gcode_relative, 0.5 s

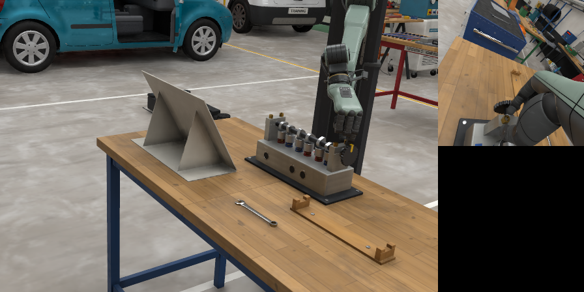R 763 1 1042, 0 0 -100, 93 36 1, 10, tips 19 35 148, 21 77 150, 8 51 88, -13 49 79. Base. Camera 2314 -58 1549, -92 -20 -35, -23 97 7

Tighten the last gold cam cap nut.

G91 G1 X-3.9 Y2.1 Z29.3 A-0.3 B0.4 C0.0 S10.2
M100 (middle) -1.0 0.8 0.7
